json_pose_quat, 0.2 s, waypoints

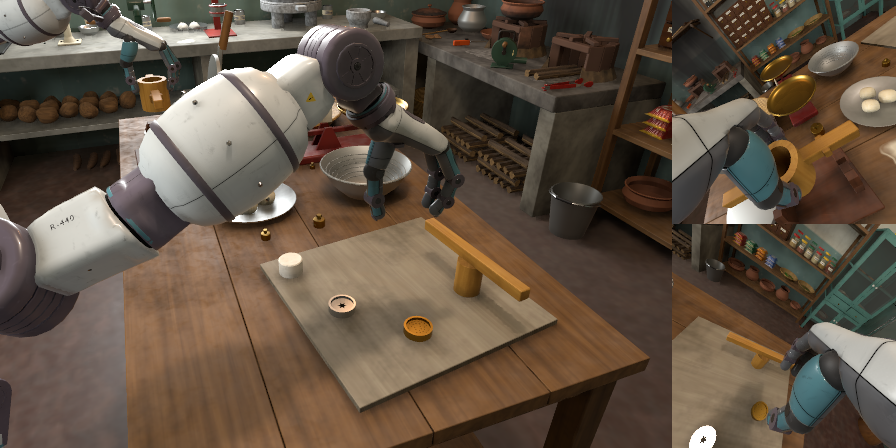R 370 -969 1024, -1 1 -100, 68 -73 -1, 66, tips 21 15 153, 30 101 155, 6 101 155. L 717 -180 1021, 0 0 -100, -73 69 0, 63, tips 22 -16 153, 30 -98 155, 6 -99 154. Base. Camera -286 -1153 1397, 78 35 -52, 41 -91 0
{"right": {"position": [0.370, -0.969, 1.024], "rotation": [0.006, -0.930, -0.368, 0.001], "gripper": 0.066, "thumb": [0.021, 0.015, 0.153], "index": [0.030, 0.101, 0.155], "middle": [0.006, 0.101, 0.155]}, "left": {"position": [0.717, -0.180, 1.021], "rotation": [0.002, 0.395, -0.919, -0.001], "gripper": 0.063, "thumb": [0.022, -0.016, 0.153], "index": [0.030, -0.098, 0.155], "middle": [0.006, -0.099, 0.154]}, "base": [0.000, 0.000, 0.000]}

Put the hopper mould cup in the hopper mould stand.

{"right": {"position": [0.366, -0.995, 0.996], "rotation": [0.002, -0.930, -0.367, 0.001], "thumb": [0.022, 0.015, 0.153], "middle": [0.006, 0.101, 0.154]}, "left": {"position": [0.722, -0.175, 1.003], "rotation": [0.002, 0.395, -0.919, 0.000], "gripper": 0.048, "thumb": [0.024, -0.048, 0.147], "index": [0.029, -0.078, 0.152], "middle": [0.007, -0.086, 0.151]}}
